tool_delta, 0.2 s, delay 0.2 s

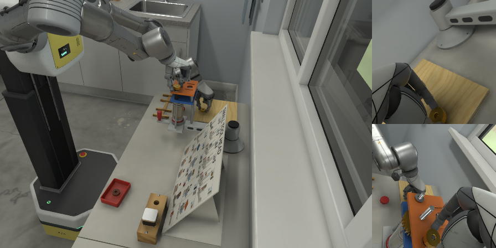R -9 527 924, -1 100 -1, 74 1 68, 18, tips 15 27 134, 16 75 135, 7 46 78, -11 44 71. L 134 787 1152, 0 100 0, -86 0 51, 12, tips 15 -31 134, 16 -68 135, 7 -49 67, -11 -47 60. Base. Camera 816, 3 61 79, 100 -5 0

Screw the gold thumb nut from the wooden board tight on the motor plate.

R498502498499500454501t500500500i500500500m500500502r500500500 L499501500500500500488t503485496i503514496m500501501r500500500 B500500500
